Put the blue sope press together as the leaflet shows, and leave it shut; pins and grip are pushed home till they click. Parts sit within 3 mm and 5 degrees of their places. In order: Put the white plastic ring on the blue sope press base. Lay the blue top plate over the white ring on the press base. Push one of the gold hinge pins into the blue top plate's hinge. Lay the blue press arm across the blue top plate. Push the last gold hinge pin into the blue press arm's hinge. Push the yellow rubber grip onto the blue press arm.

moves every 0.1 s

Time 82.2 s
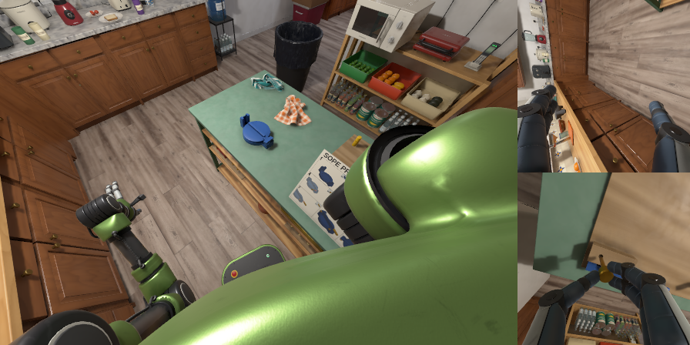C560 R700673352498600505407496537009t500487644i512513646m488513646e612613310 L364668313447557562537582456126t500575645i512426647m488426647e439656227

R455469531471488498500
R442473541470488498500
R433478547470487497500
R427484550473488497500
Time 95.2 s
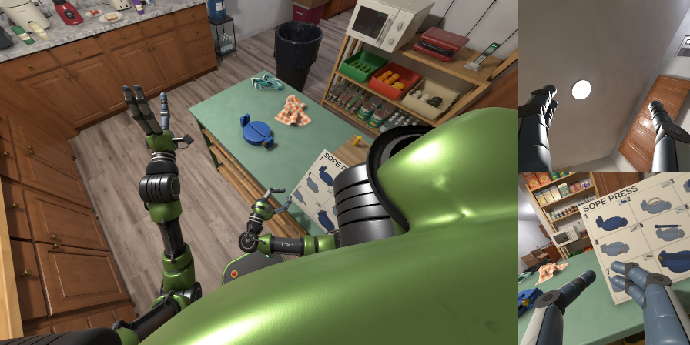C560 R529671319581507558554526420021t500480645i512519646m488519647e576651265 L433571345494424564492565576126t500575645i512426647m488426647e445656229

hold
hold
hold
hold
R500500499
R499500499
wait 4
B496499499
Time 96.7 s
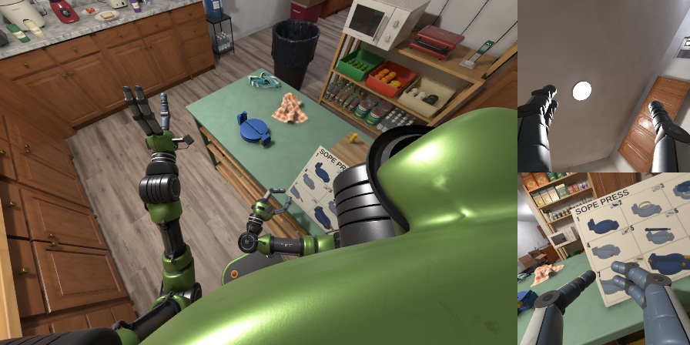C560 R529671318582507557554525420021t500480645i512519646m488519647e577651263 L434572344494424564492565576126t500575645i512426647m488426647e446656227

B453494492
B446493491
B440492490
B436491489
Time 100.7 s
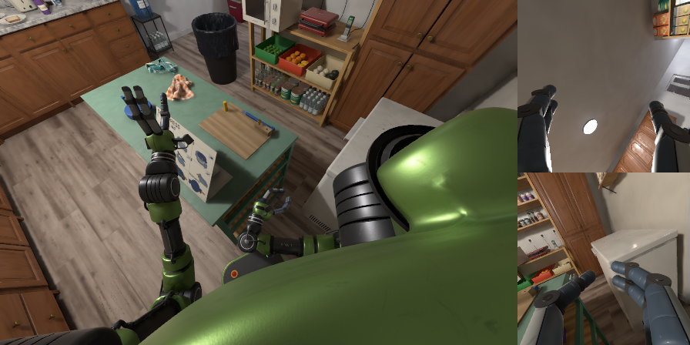C560 R528671318582507557554525420021t500480645i512519646m488519647e574651264 L433571345494424564492565576126t500575645i512426647m488426647e444656228

B498481500
B500491500
B502495500
B507490500
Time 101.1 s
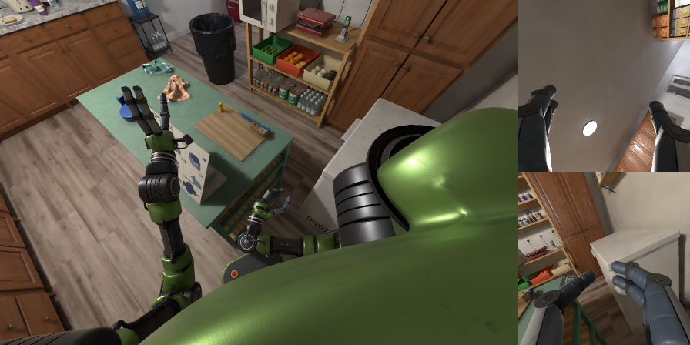C560 R527671318582507557554525420021t500480645i512519646m488519647e574651265 L432571345494424564492565576126t500575645i512426647m488426647e444656228

B513481500
B519471499
B524462499
B529454499
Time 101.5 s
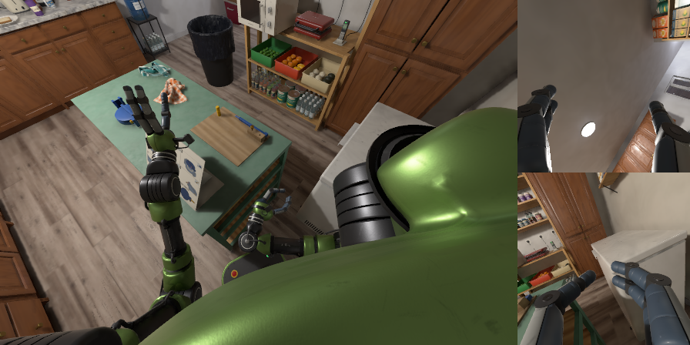C560 R529671319582507557554525420021t500480645i512519646m488519647e577651266 L434571346494424564492564576126t500575645i512426647m488426647e446656230

B533449499
B536445499
B537442499
B538441499
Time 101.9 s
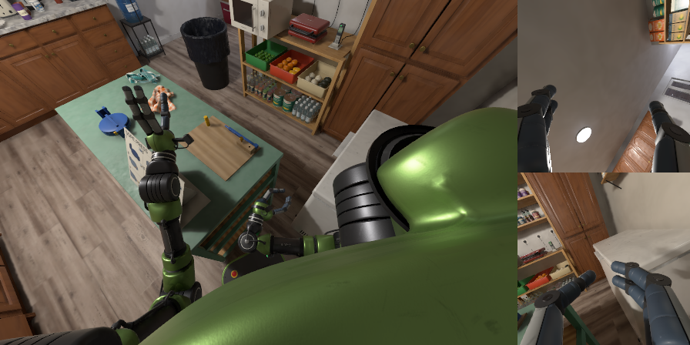C560 R528671319582507557554525420021t500480645i512519646m488519647e578651268 L433571345494424564492565576126t500575645i512426647m488426647e447656232

B538442498
B536444498
B533448499
B530454499
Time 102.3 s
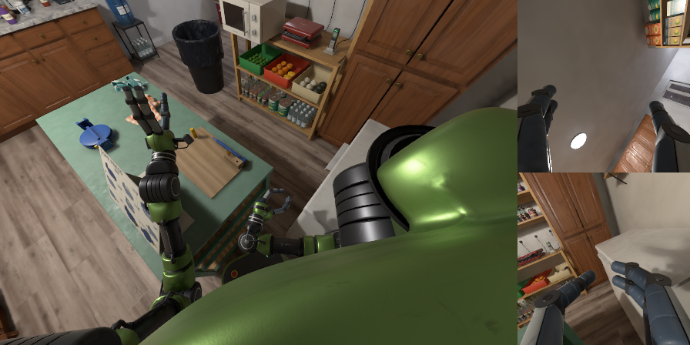C560 R528671318582507557554525420021t500480645i512519646m488519647e577651267 L433571345494424564492565576126t500575645i512426647m488426647e446656230

B526461499
B520468499
B514477500
B508487500
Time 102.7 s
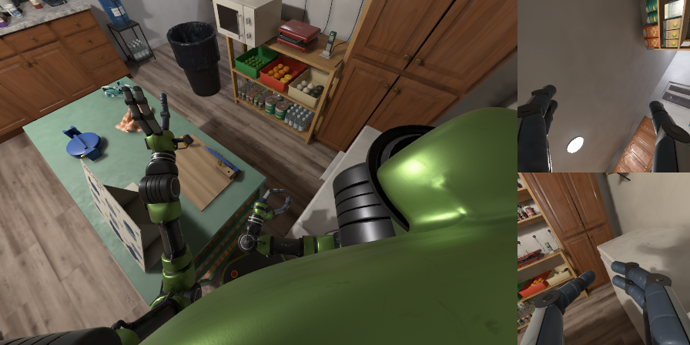C560 R528671318582507557554525420021t500480645i512519646m488519647e575651264 L433571345494424564492565576126t500575645i512426647m488426647e444656227

hold
hold
hold
hold
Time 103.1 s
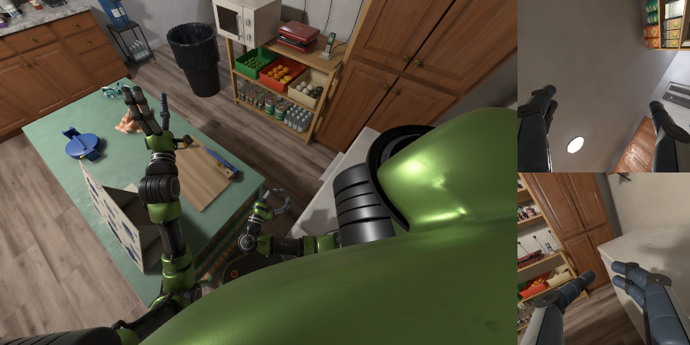C560 R528671318582507557554525420021t500480645i512519646m488519647e575651265 L433571345494424564492564576126t500575645i512426647m488426647e445656228

hold
hold
hold
L500499498
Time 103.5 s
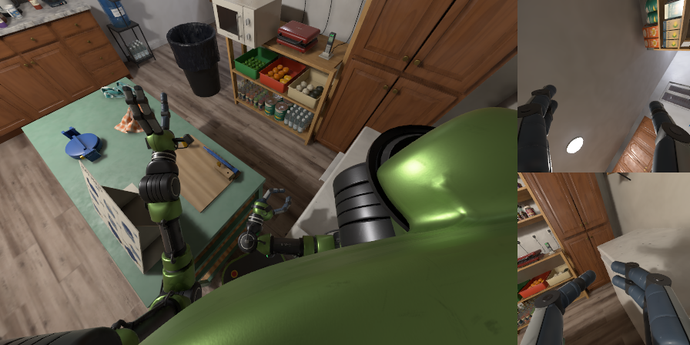C560 R528671319582507557554525420021t500480645i512519646m488519647e575651264 L433571345494424564492565576126t500575645i512426647m488426647e445656228

hold
hold
hold
hold
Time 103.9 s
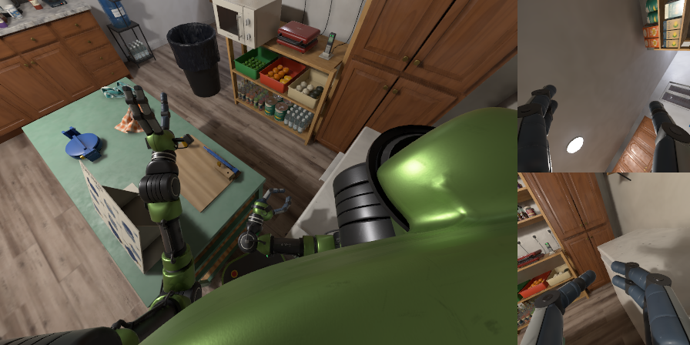C560 R528671319582507557554525420021t500480645i512519646m488519647e576651265 L433571345494424564492565576126t500575645i512426647m488426647e445656229

R492502501499502509500t500492500i500508500m500507500
R483505504499503519500t500490500i500510500m500510500
R473507506499505530500
R466509508499507537500
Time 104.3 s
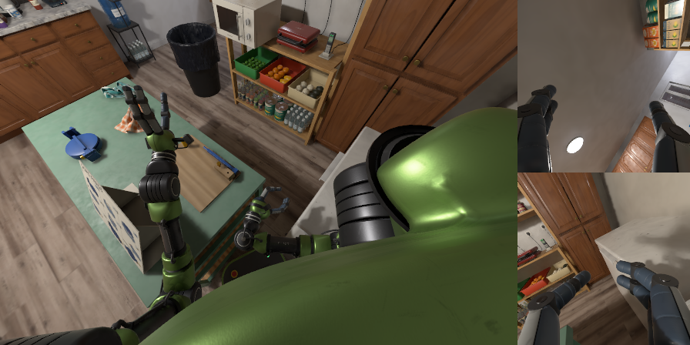C560 R525672319582516556550530419036t500473646i512526646m488526647e572652264 L433571345494424564492565576126t500575645i512426647m488426647e445656229

R462511510500508541500
R460512511501509543500t500499500
R460512511502510544500
R459512511503512544500
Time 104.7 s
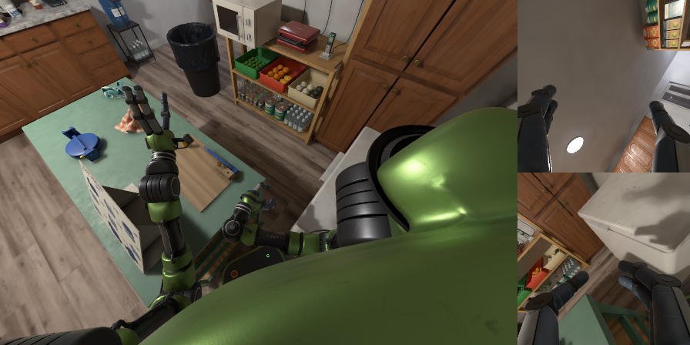C560 R513677323570553548522548415041t500470645i512529646m488529647e562655264 L433571345494424564492565576126t500575645i512426647m488426647e445656229

R459512511503513543500
R459512512504514542500
R459512512504515542500
R460511512504516542500
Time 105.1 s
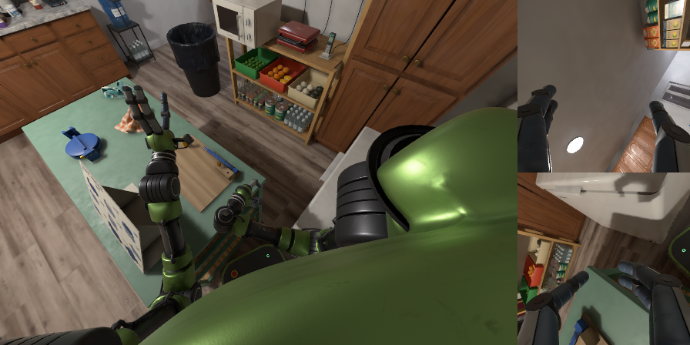C560 R499682327546578542486553416041t500470645i512529646m488529647e554656265 L433571345494424564492565576126t500575645i512426647m488426647e445656229

R459511512504517541500
R460511513505518541500
R460511513505519540500
R460511513504521540500
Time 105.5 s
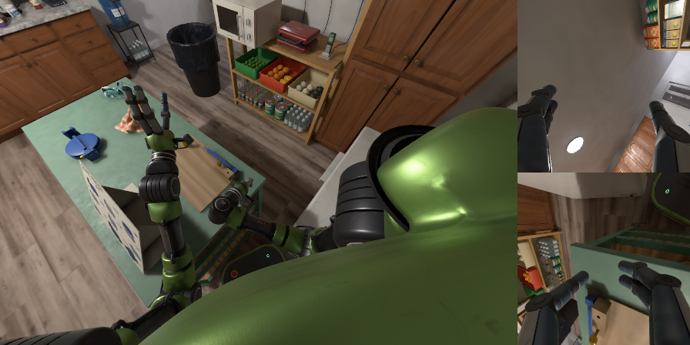C560 R488685330520590540454544423041t500470645i512529646m488529647e549656266 L433571345494424564492565576126t500575645i512426647m488426647e445656229

R460510513503522539500
R461509513502524538500
R461508514502525537500
R462508515501526536500
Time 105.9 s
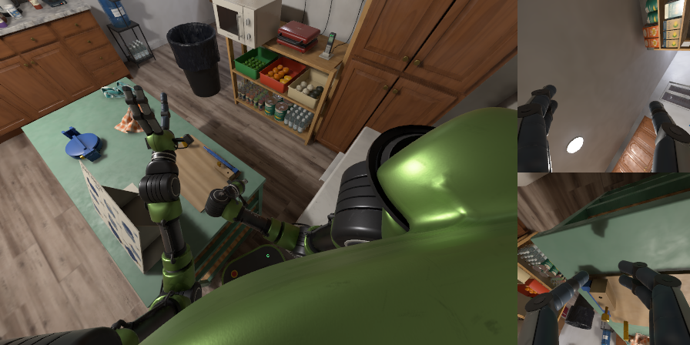C560 R475689334492591542423521439041t500470645i512529646m488529647e544656268 L433571345494424564492565576126t500575645i512426647m488426647e445656229

R462507516499527536500
R462505516498528535500
R463504517496530534500
R464502518495531532500
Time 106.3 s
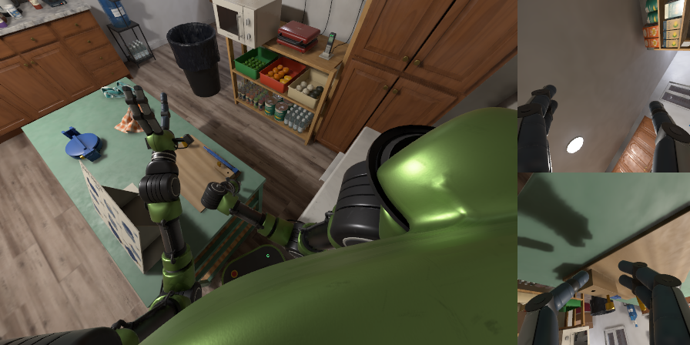C560 R461691340470583547407484468041t500470645i512529646m488529647e538656271 L433571345494424564492565576126t500575645i512426647m488426647e445656229

R466500519493532531500
R468499521492533530500
R470497522490533528500
R473495524489534527500
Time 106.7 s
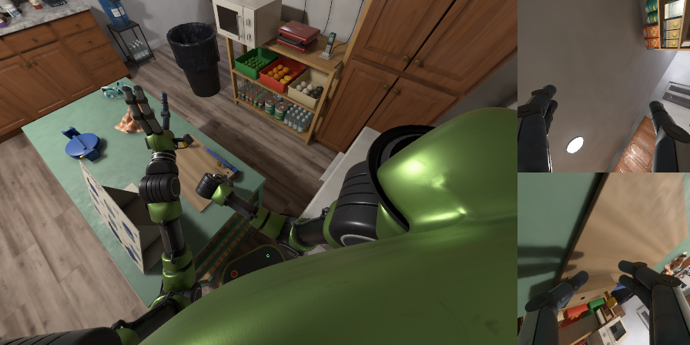C560 R450691346461575554412453503041t500470645i512529646m488529647e531655276 L433571345494424564492565576126t500575645i512426647m488426647e445656229

R476494525488534525500
R479493527487535524500
R481491527486536523500
R483490528484536521500
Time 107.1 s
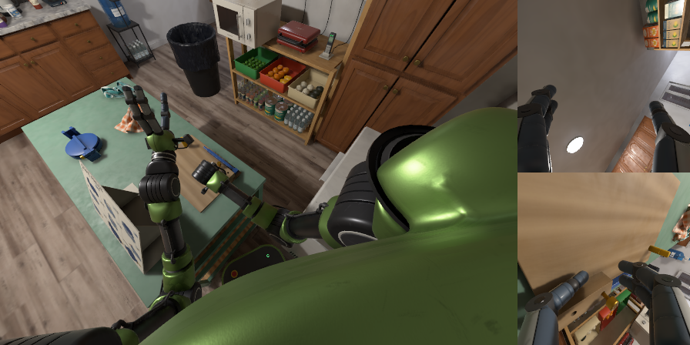C560 R443690355463572558435435539041t500470645i512529646m488529647e523652282 L433571345494424564492565576126t500575645i512426647m488426647e445656228

R486488528483537520500
R489488528483537518500
R493487529482538516500
R497487529481538514500
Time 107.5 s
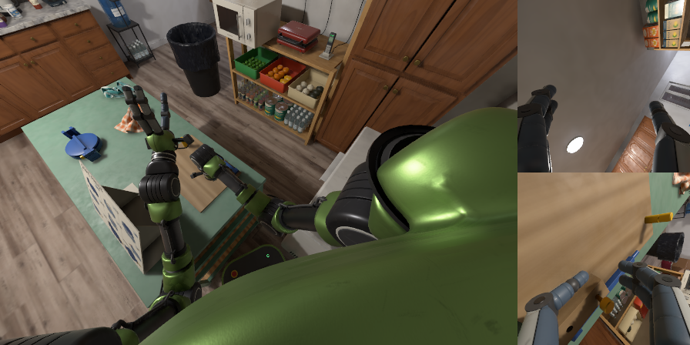C560 R439686363471576558470435570041t500470645i512529646m488529647e516648291 L433571345494424564492565576126t500575645i512426647m488426647e445656228

R501487530480538512500
R504489530479538509500
R509491530478538506500
R513493529477538504500
